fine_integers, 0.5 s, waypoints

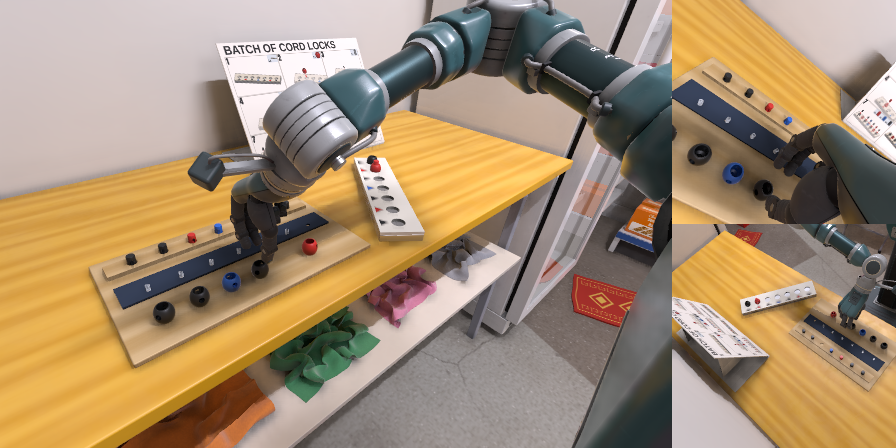R 502 15 59, 0 0 -100, 99 -12 0, 29, tips 15 25 124, 24 69 125, 7 68 125, -10 40 66, -22 39 60. Base. Camera 138 249 367, 57 -62 -53, -71 -70 4
50230,1550,5857,23550,20781,22,2918,1512,2450,12448,2420,6889,12541,665,6846,12488,-975,4008,6569,-2157,3872,5961,0,0,0

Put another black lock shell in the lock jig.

50025,1871,4513,23560,20801,49,3005,1515,2305,12449,2419,7042,12540,664,7049,12487,-976,4013,6549,-2128,3873,5902,13,-2,-3
